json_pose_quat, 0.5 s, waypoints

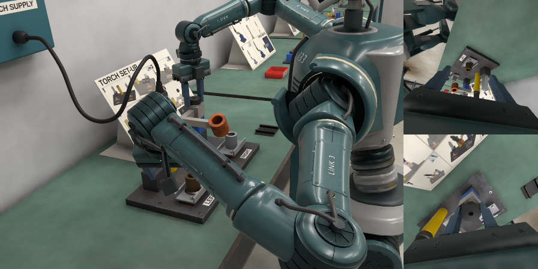R 484 -110 1040, 0 0 -100, -47 -88 0, 41. L 303 337 1065, 18 -55 -82, 95 31 0, 89. Base. Camera -48 914 1460, 41 -81 -42, -91 -42 -7
{"right": {"position": [0.484, -0.110, 1.040], "rotation": [0.002, 0.971, -0.240, 0.002], "gripper": 0.041}, "left": {"position": [0.303, 0.337, 1.065], "rotation": [0.243, 0.559, 0.773, -0.177], "gripper": 0.089}, "base": [0.000, 0.000, 0.000]}

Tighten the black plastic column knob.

{"right": {"position": [0.484, -0.108, 1.041], "rotation": [0.002, 0.969, -0.248, 0.002], "gripper": 0.056}, "left": {"position": [0.303, 0.338, 1.065]}}
